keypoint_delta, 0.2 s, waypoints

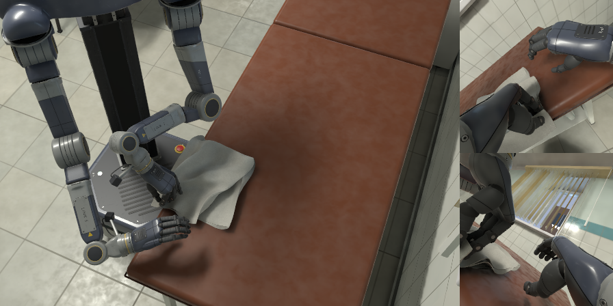R -142 1316 650, 82 53 22, 51 -85 14, 60, tips 15 9 124, 21 84 125, 4 84 125, -13 85 122, -28 87 109. L -202 1346 765, -2 100 -4, -92 0 40, 2, tips 16 -34 125, 22 -50 126, 5 -51 126, -12 -48 121, -28 -88 110. Camera 2073, 0 82 57, 100 0 0

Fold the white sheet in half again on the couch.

R500500500498504499503496501t500500500i500500500m500500500r500500500l500499500 L502499499467501515534501485t499519500i500474501m498475501r498470502l501503500
